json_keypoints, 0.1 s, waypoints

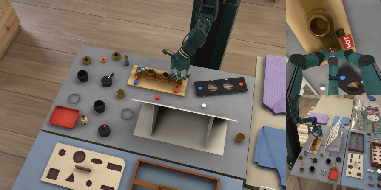R 342 -27 75, 0 0 -100, -75 66 0, 16, tips 0 -16 152, 13 7 152, -15 9 152. Base. Camera 1197 227 1321, -46 -25 -85, -43 90 -3
{"arm": {"points": [342.2, -27.6, 195.0, 355.9, -39.2, 75.0, 328.9, -15.4, 75.0], "thumb": [0.0, -16.3, 151.8], "index": [13.0, 7.5, 152.1], "middle": [-15.3, 8.8, 151.9]}, "base": [0.0, 0.0, 0.000]}

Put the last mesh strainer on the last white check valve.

{"arm": {"points": [342.3, -27.4, 189.6, 350.9, -34.3, 69.6, 334.5, -19.9, 69.6], "thumb": [0.0, -8.8, 148.2], "index": [2.2, 1.2, 146.6], "middle": [-5.3, 2.4, 146.3]}}
